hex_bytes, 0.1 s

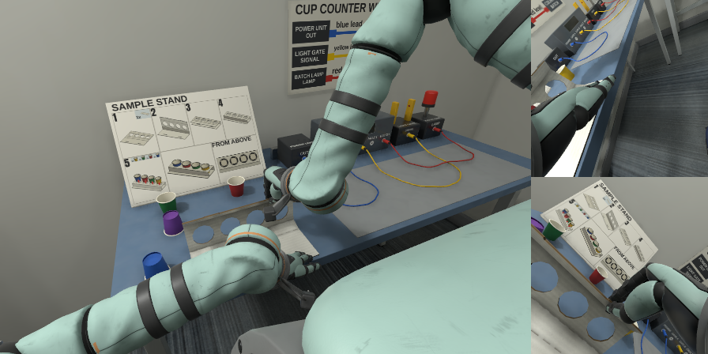R -2 339 484, -17 91 38, -36 -42 83, 0, tips 14 30 104, 18 40 105, 7 41 105. L 38 448 313, 9 99 -8, -41 -4 -91, 25, tips 46 -87 62, 22 -120 81, 4 -129 85. Base. Camera 444, -2 51 86, 100 4 0

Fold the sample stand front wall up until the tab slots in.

8017F57F17F27F97FEFF5800800800800800800800800800800800800800800800E0C800800800800800800800800800800800800
